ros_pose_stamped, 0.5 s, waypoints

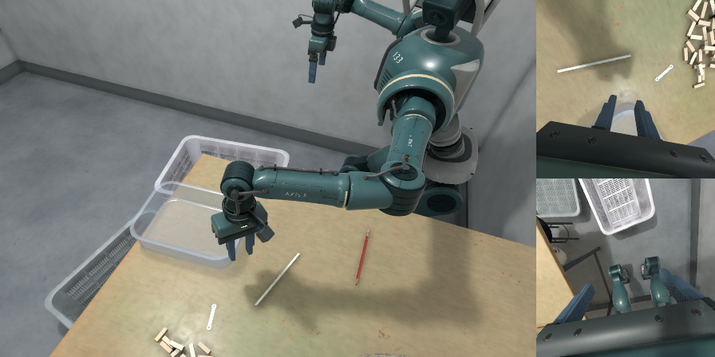R 352 21 227, 0 0 -100, 0 -100 0, 110. L 339 665 114, -3 14 -99, 67 73 9, 32. Camera 136 1029 804, 24 -64 -73, -93 -36 1
right_pose: {position: {x: 0.3520, y: 0.0209, z: 0.2271}, orientation: {x: -1.000, y: 0.000, z: 0.000, w: 0.000}}
right_gripper: {position: 0.1100}
left_pose: {position: {x: 0.3390, y: 0.6646, z: 0.1138}, orientation: {x: -0.359, y: -0.930, z: -0.061, w: 0.038}}
left_gripper: {position: 0.0315}

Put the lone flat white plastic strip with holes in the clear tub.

right_pose: {position: {x: 0.3519, y: 0.0209, z: 0.2268}, orientation: {x: -1.000, y: 0.000, z: 0.000, w: 0.000}}
left_pose: {position: {x: 0.3585, y: 0.7816, z: 0.0444}, orientation: {x: -0.608, y: -0.783, z: -0.082, w: 0.099}}
